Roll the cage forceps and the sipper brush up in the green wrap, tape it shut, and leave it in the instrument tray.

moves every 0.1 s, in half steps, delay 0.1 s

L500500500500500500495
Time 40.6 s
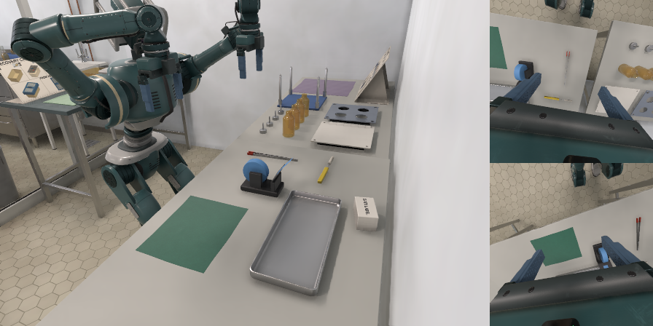C529 R443568462500600500549500587110e369521458 L504565528500600500549500587110e495542595

L503512497
L509532492500498500492e501500506
L515550489e501498508
L517562488500498500491e504502508
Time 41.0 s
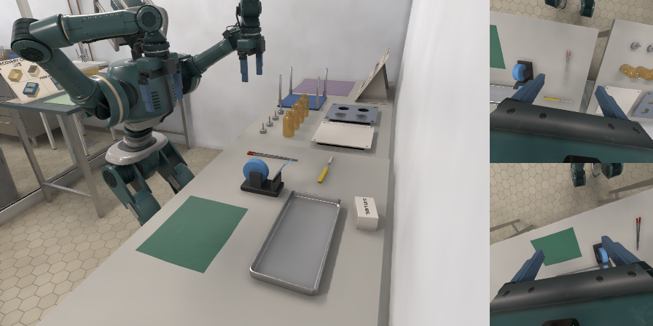C529 R443568462500600500549500587110e369522458 L505571527500600500548500588097e495542596

L523572485500498500500e510518503
L527580480500496500489e514530496
L528588479
L524592481500496500488
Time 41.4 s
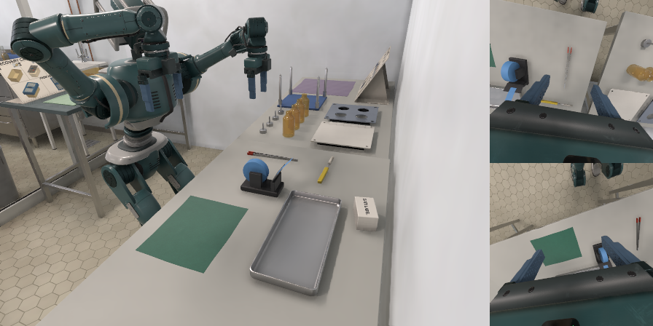C529 R443568462500600500548500587110e369521458 L510587523500600501546500589077e498547595

L522596482
L522594482498496499489
L525594482498496499500
L525586482498496499492
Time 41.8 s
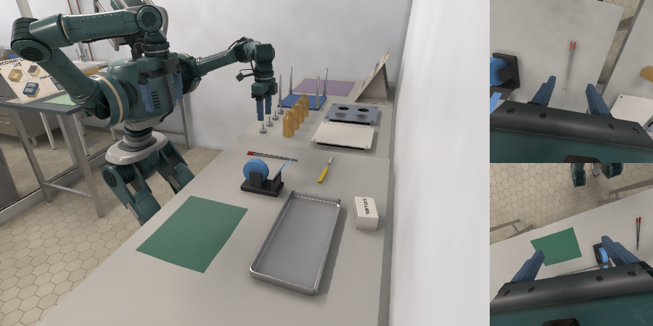C529 R443568462500600500548500587110e369521458 L515607519500600500543500590057e501557593

L525580482
L524574483500498500495
L520564485500496500500
L516556487
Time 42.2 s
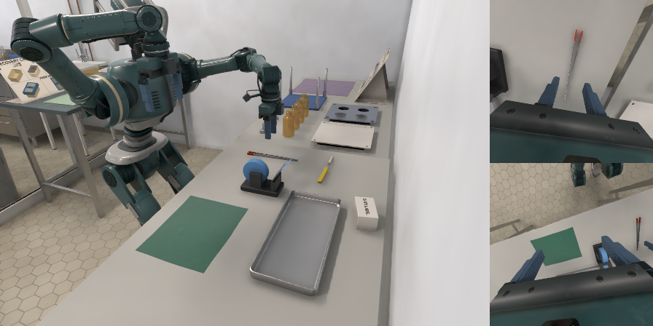C529 R443568462500600500548500587110e369521458 L520622516500600500541500591045e502566588

L511538493
hold
hold
L500498500
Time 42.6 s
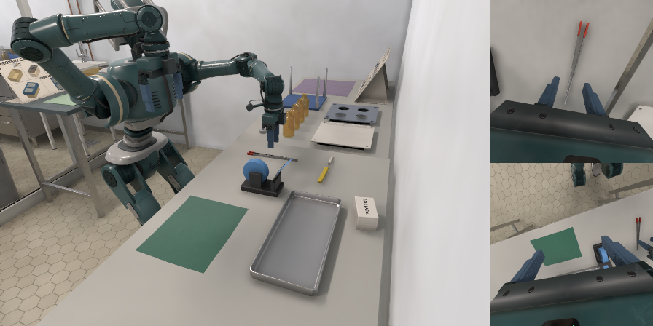C529 R443568462500600500548500587110e369521458 L521627515500600500541500591045e502568587

hold
L500504500500500500496
L502516501
L502532501500500500495
L502546504
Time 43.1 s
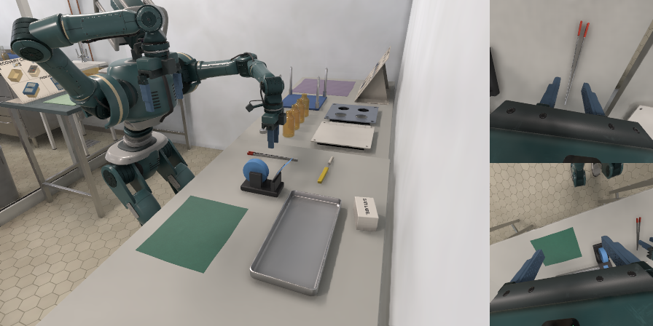C529 R443568462500600500548500587110e369521458 L522629515500600500541500591037e502570587

L500552503500500500496e502518501
L500548503
L502538501
L502522501
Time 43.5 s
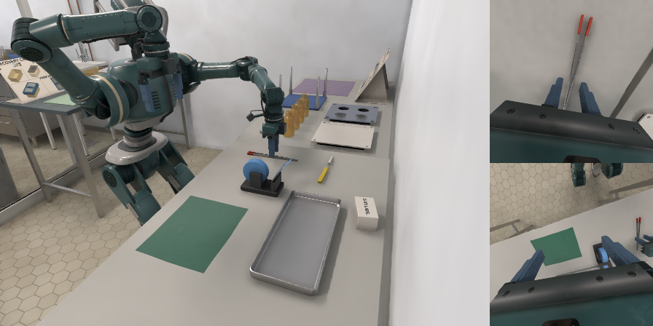C529 R443568462500600500548500587110e369521458 L522640516500600500541500591032e502574587

hold
hold
L500500500500498500497
hold
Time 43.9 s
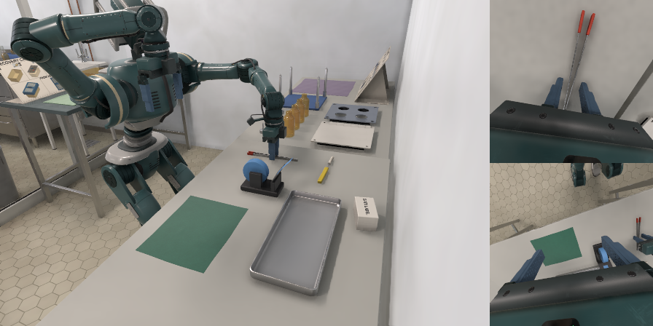C529 R443568462500600500548500587110e369521458 L522641516500600500541500591029e502574587

L500500500500500500497
hold
L500500500500500500497
hold
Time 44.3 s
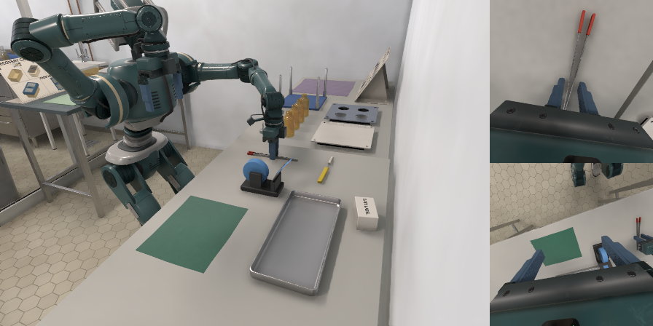C529 R443568462500600500548500587110e369521458 L522641516500600500540500591023e502574587

L500500500500500500497
hold
L500500500500500500497
hold
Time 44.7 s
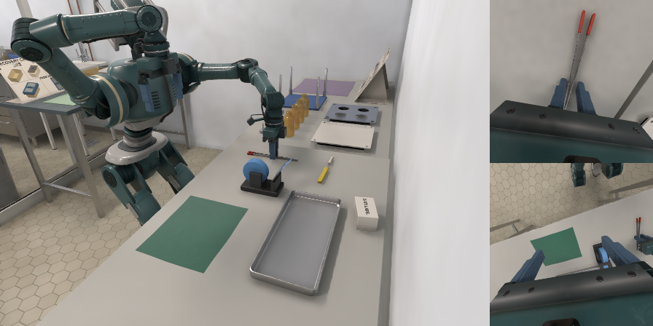C529 R443568462500600500548500587110e369521458 L522641516500600500540500591017e502574587

L500500500500500500497
hold
L500500500500500500497
hold
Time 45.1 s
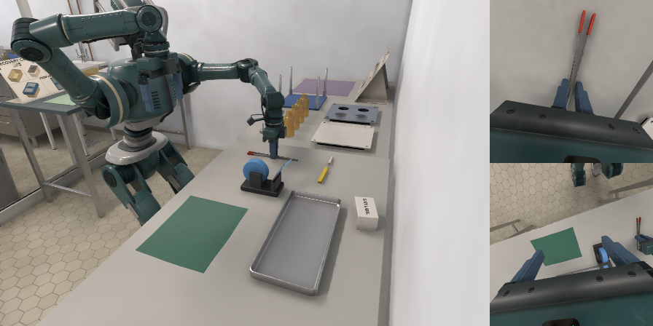C529 R443568462500600500548500587110e369521458 L522641516500600500540500591011e502574587

L500500500500500500497
hold
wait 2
L496482502500498500500
L495464503500494500500
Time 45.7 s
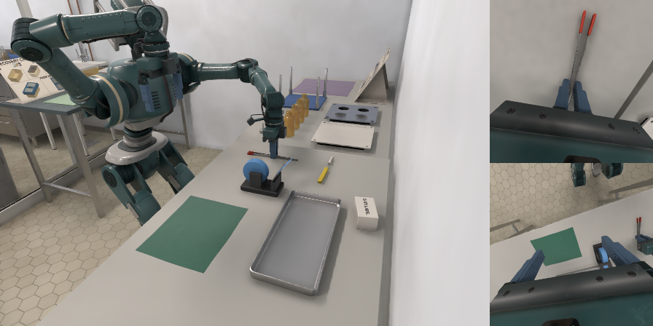C529 R443568462500600500548500587110e369521458 L522641516500600500540500592010e502574587

L493452505500492500500
L492454504500490500500
L485464506500482500500
L476476507500472500500
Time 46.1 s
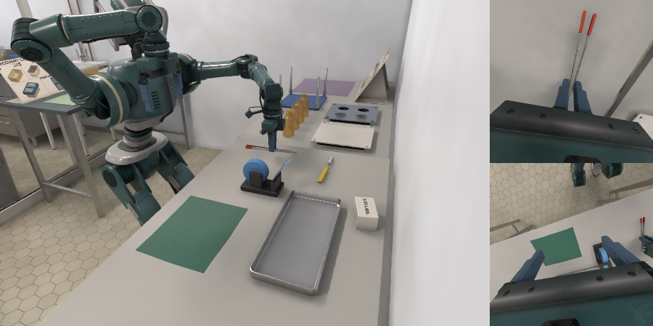C529 R443568462500600500548500587110e369521458 L520632516500600500534500594010e502569589

L472484508500468500500
L472484508500466500500
L474484510500466500500
L475484511499466502500
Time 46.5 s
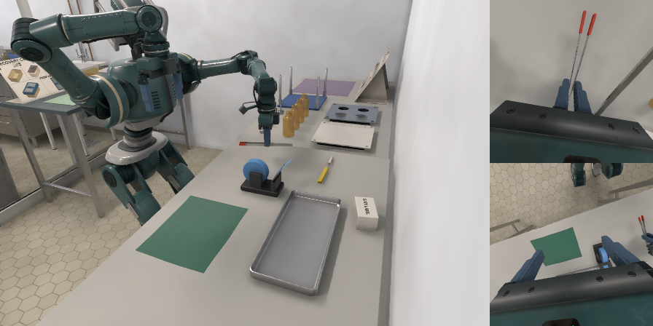C529 R443568462500600500548500587110e369521458 L515628518501600500511500599010e503566592

L477484509499468502500
L475484508502468501500
L474484507502468501500
L472484508500466500500e498478509
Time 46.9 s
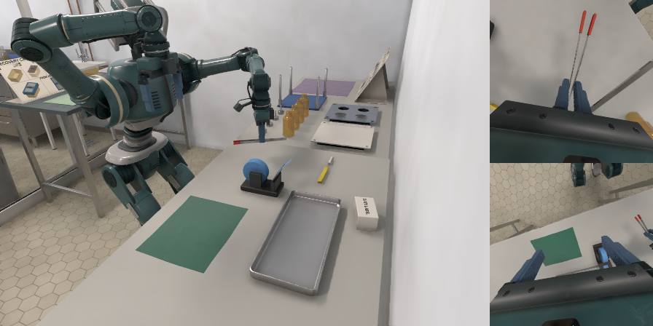C529 R443568462500600500548500587110e369521458 L510625520500600500488500599010e503563595

L474486510500466500500
L474484510500466500500
L475484508500468500500
L475484508500468500500
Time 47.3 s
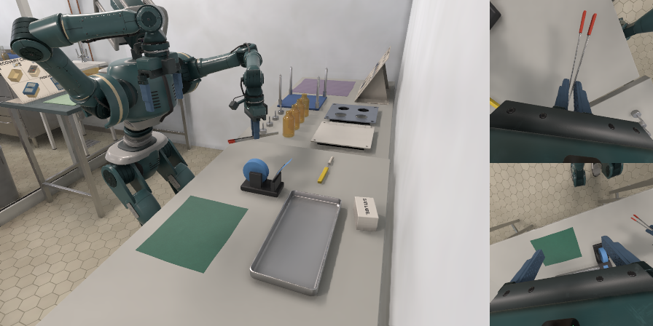C529 R443568462500600500548500587110e369521458 L504622522500600500464500593010e502559597

L474486510502466501500
L474486510500466503500
L475486508499466502500
L475484508500468500500
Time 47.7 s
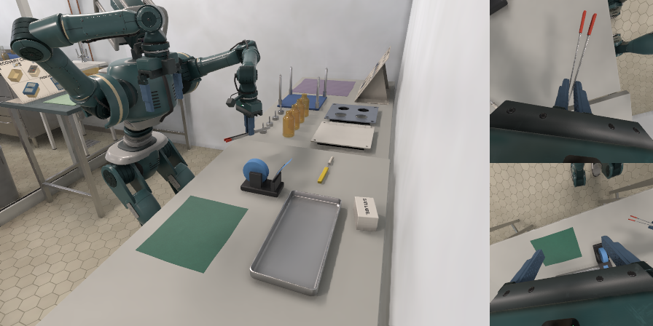C529 R443568462500600500548500587110e369521458 L499619523500600500443500582010e502557599

L474484510500468500500
L474484510500466500500
L474484510500466500500
L472484508500468500500e491476505
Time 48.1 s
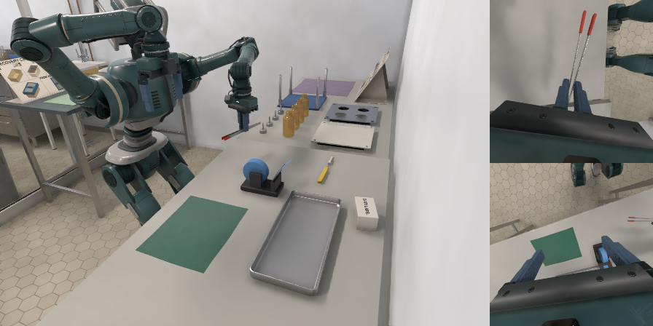C529 R443568462500600500548500587110e369521458 L494615525500600500425500566010e501553600

L474484510500468500500
L475484508500468500500
L475484508500466500500
L475486508500466500500
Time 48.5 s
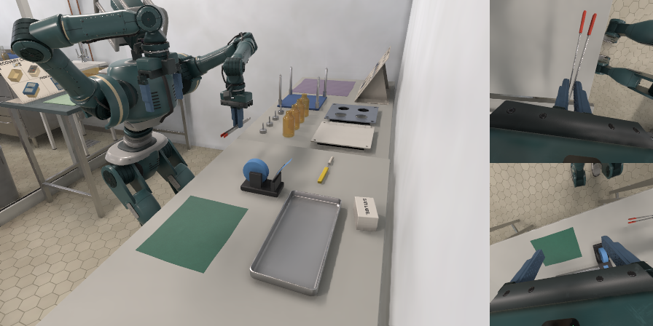C529 R443568462500600500548500587110e369522458 L488612527500600500411500546010e499549602

L474484510502466501500
L475486508500470503500
L483490504500482500500
L493496502500492500500
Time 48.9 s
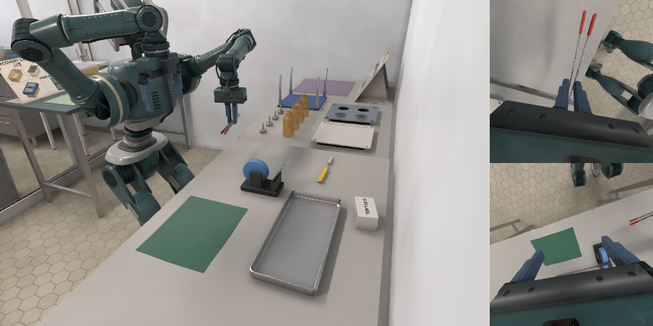C529 R443568462500600500548500587110e369522458 L483609529500600500403500525010e498546602

hold
hold
hold
B502497499
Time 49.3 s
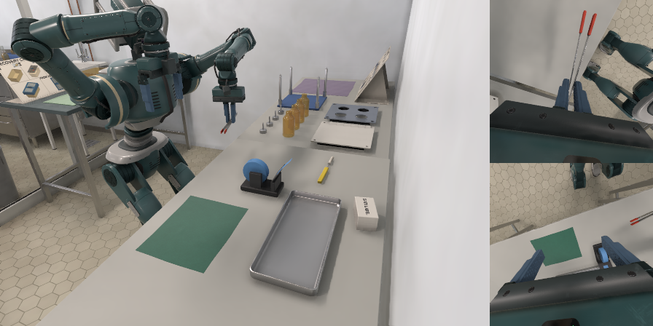C529 R443568462500600500548500587110e369522458 L483609529500600500403500524010e498546602

B506493497
B510488495
B514483492
B518477490
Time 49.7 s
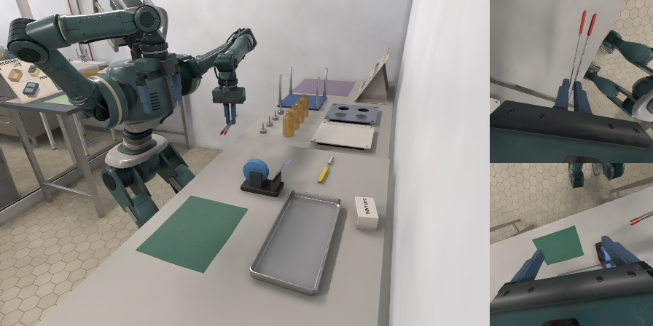C529 R443568456500600500550500587110e368522453 L484609522500600500403500525010e500546595

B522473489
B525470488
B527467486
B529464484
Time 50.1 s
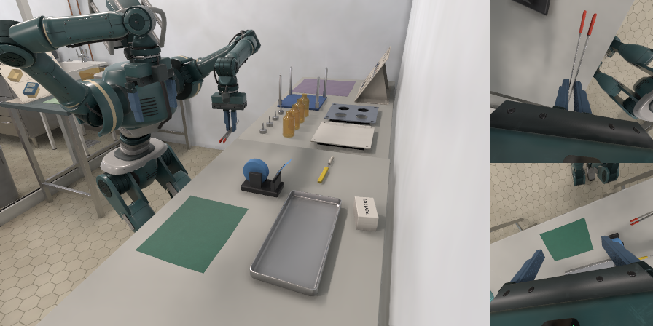C529 R442568439500600500553500585110e367522438 L485609503500600500404500528010e503546576

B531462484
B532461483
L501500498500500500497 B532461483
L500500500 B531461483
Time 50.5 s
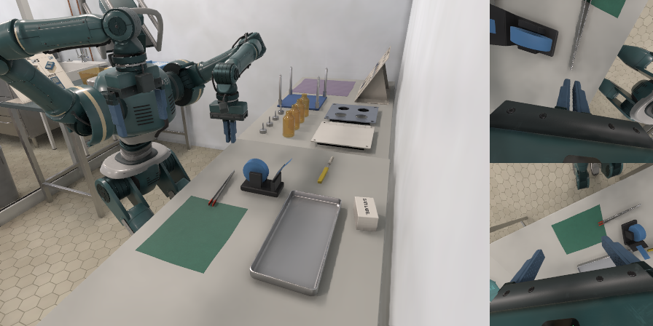C529 R439568416500600500557500582110e364522419 L485609478500600500406500533006e507546550

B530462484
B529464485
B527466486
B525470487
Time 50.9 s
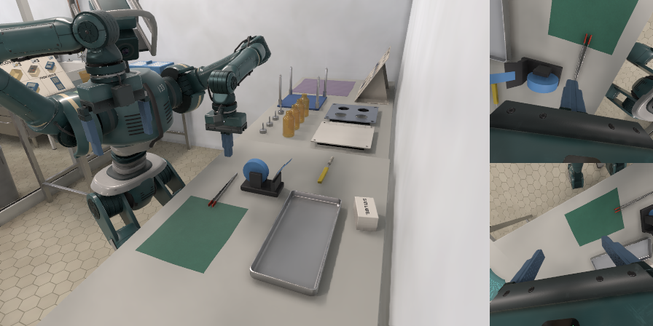C529 R435568395500600500560500580110e361522401 L484609455500600500407500537000e509546525

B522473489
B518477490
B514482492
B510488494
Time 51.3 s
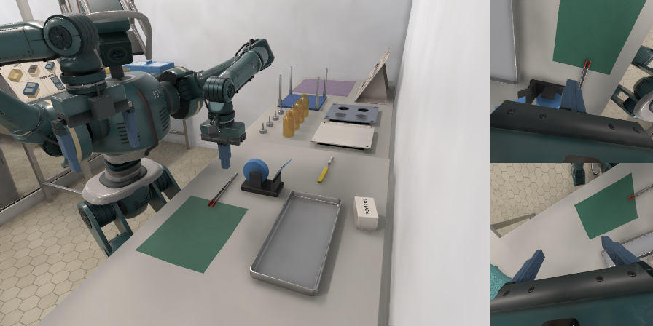C529 R432568381500600500563500578110e358522390 L483609439500600500408500540000e510546510

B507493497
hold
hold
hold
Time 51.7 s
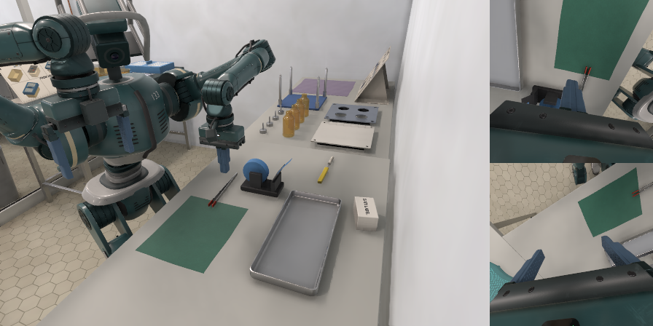C529 R432568378500600500563500578110e358522388 L483609437500600500409500540000e510546506

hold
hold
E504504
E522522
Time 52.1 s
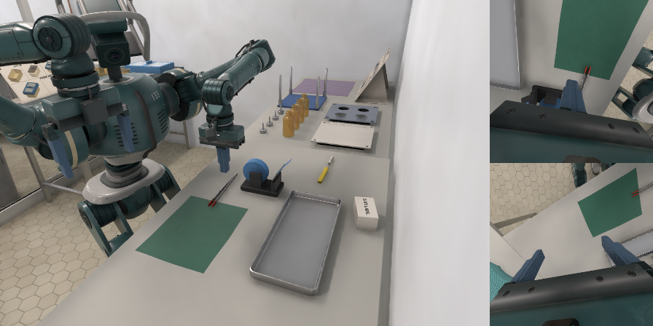C529 R432568378500600500563500578110e358522388 L483609437500600500409500540000e510546507

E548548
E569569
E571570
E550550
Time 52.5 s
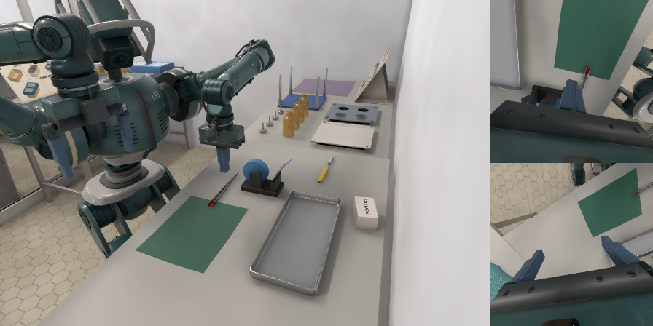C529 R432568378500600500563500578110e358522388 L483609437500600500409500540000e510546507

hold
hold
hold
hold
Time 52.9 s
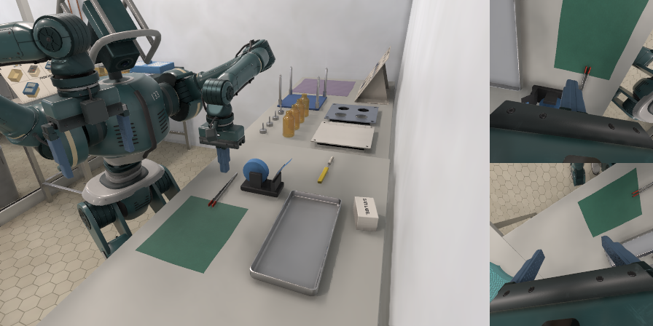C529 R432568378500600500563500578110e358522388 L483609437500600500409500540000e510546507

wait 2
L498514515500500500507
L496528534500500500512
L494540546
L492546553500498500512
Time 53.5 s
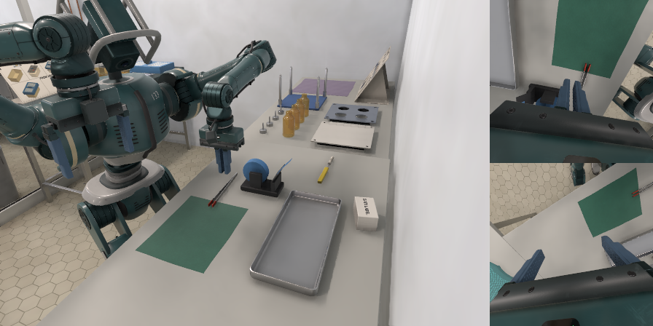C529 R432568379500600500563500578110e358522388 L482615444500600500408500540016e512548511

L490550560
L490552566500498500507
L491552565
L491548559500500500505
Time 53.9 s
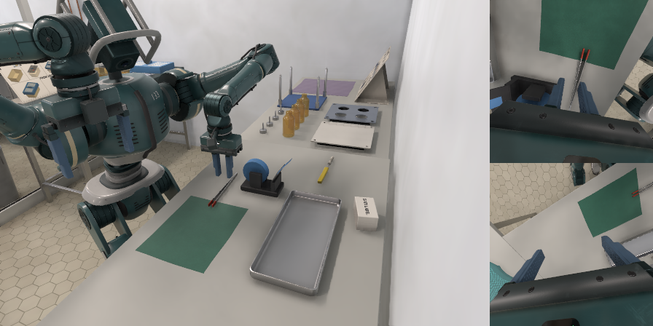C529 R432568379500600500563500578110e358522388 L480624455500600500408500539027e516552520

L493544552
L495534539e506510527
L497520524
hold
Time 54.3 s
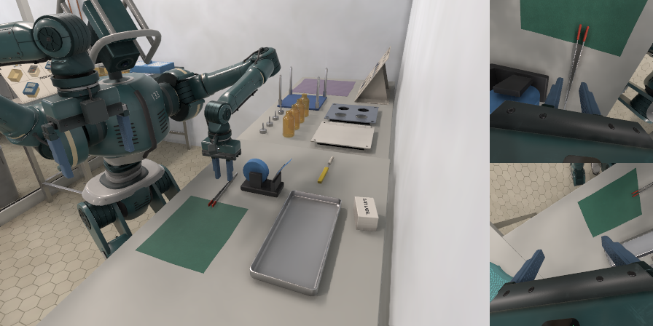C529 R432568378500600500563500578110e358522388 L479632464500600500408500539032e517555525

hold
hold
L500512500500498500503
L500524500500498500497
L499534501
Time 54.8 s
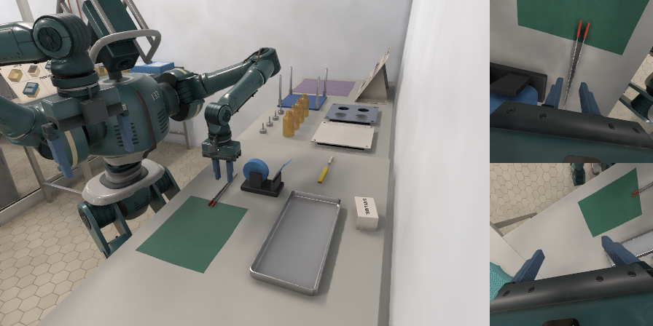C529 R432568378500600500563500578110e358522388 L479634464500600500408500539032e517556525

L500536500
L499536501
L499528501
L499516501
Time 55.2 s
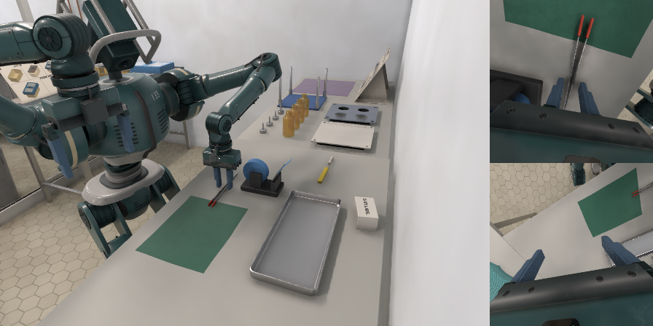C529 R432568378500600500563500578110e358522388 L478641464500600500408500539029e518560523

hold
hold
L500502500500500500492
hold
L501502499500500500492
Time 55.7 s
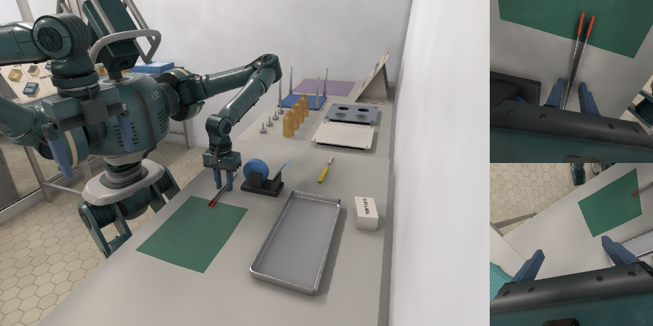C529 R432568378500600500563500578110e358522388 L478641464500600500408500539021e518560523

L501502499500500500492
L500502500500500500492
L500502500500500500495
hold
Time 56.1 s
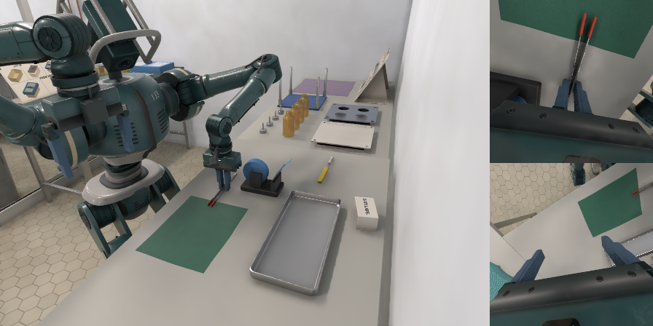C529 R432568378500600500563500578110e358522388 L478641464500600500408500539011e518560523

L500502500500500500496
L500502500500500500496
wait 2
L496490496
L495480491
L495474488
L492476485
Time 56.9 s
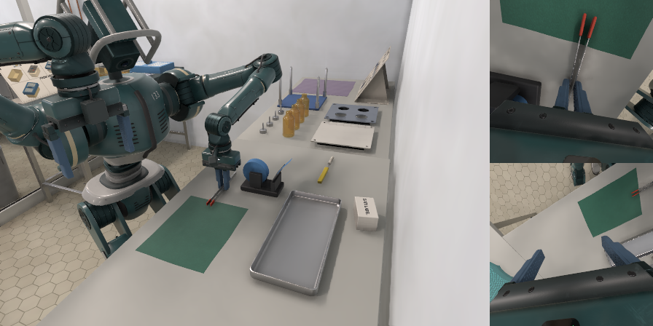C529 R432568378500600500563500578110e358522388 L478638463500600500408500539010e518558522

L483484469e490484463
L473494449
L468498438500502500500
L466498436
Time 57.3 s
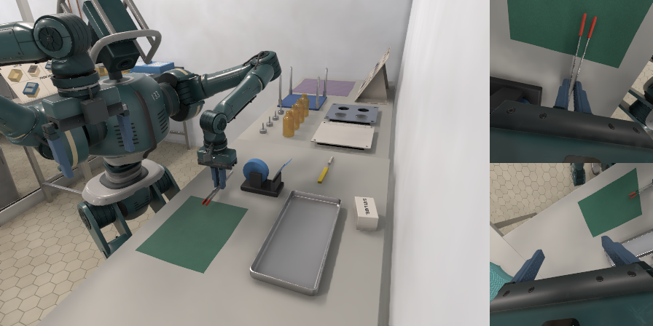C529 R432568378500600500563500578110e358522388 L473636454500600501408500539010e516556511

L468500438
L466500436
L468500435
L469500436
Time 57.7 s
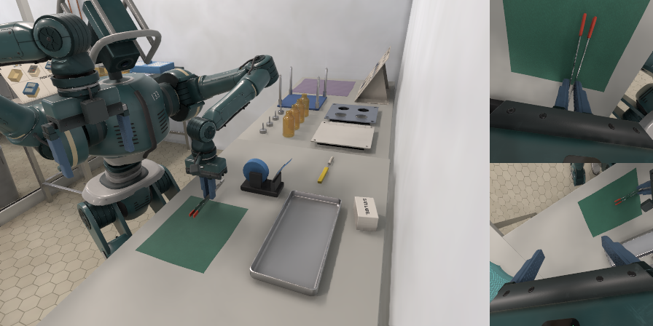C529 R432568378500600500563500578110e358522388 L466636441500600501408500539010e511557496

L466498436e468500438
L465498437500502500500
L468498438
L470500441
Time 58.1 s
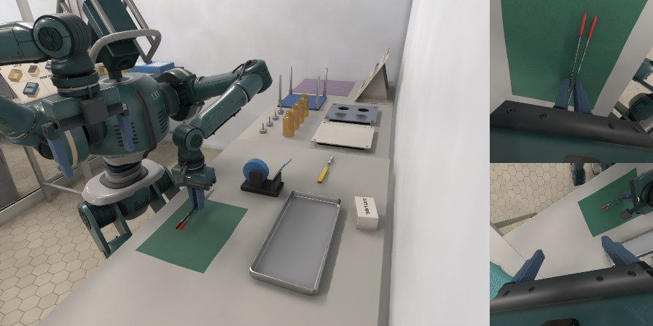C529 R432568378500600500563500578110e358521388 L459636427500600501408499540010e504558483

L478506458
L488516478497500500500
L495522488
L495522491
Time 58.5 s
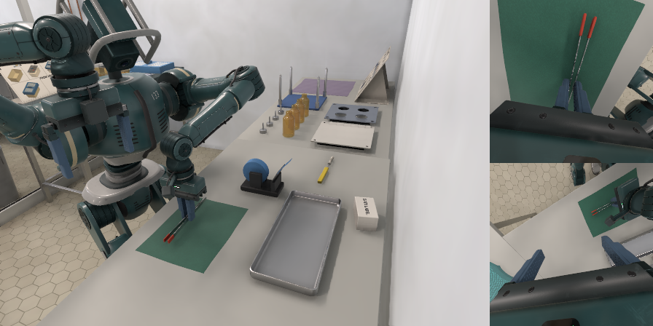C529 R432568379500600500563500578110e358521388 L456639421500600500408500540010e500561478

hold
L500504497
hold
hold
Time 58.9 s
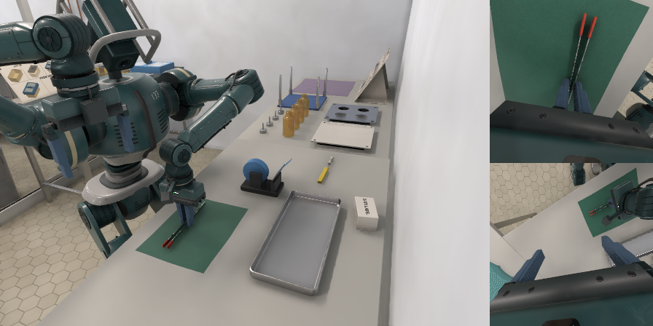C529 R432568378500600500563500578110e358521388 L456640420500600500408500540010e500562477

L500502500500500500514
L500502500500500500515
hold
hold
